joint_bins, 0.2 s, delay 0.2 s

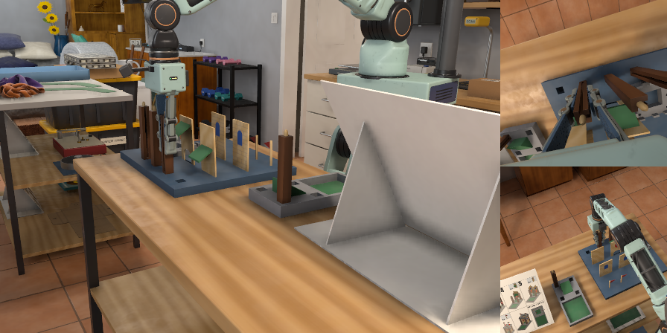R joints 10 60 -17 61 17 61 -10, 643 -205 909, 0 0 -100, -29 -96 0, 19. Torso joints 404. Base. Camera 1335 655 1183, -72 -63 -29, -66 75 1

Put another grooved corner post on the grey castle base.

128 121 127 127 126 136 129 0 128 128 128 128
